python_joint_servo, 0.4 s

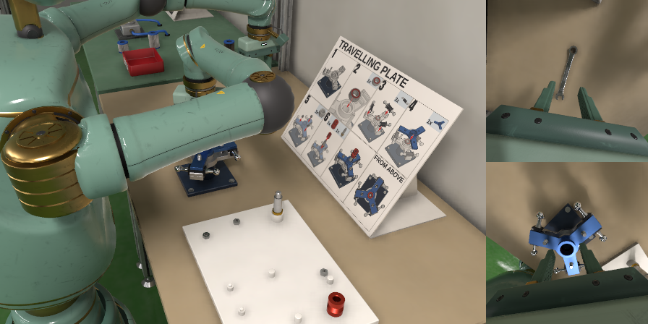R joints 104 1 -93 99 -120 105 6, 387 69 96, 0 0 -100, 85 -53 0, 47. L joints 111 29 -119 48 143 -96 141, 646 329 94, 0 -1 -100, -99 -13 0, 44. Torso joints 280. Base. Camera 107 -796 640, 33 76 -56, 92 -40 0
right.servo_j([1.813, 0.023, -1.615, 1.724, -2.091, 1.839, 0.105])
right.gripper.move(0.047)
left.servo_j([1.945, 0.514, -2.073, 0.838, 2.490, -1.681, 2.454])
left.gripper.move(0.044)
torso.move(0.280)
base.move(0.000, 0.000, 0.000)

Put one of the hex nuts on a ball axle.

right.servo_j([1.868, 0.138, -1.595, 1.838, -2.040, 1.853, -0.008])
right.gripper.move(0.041)
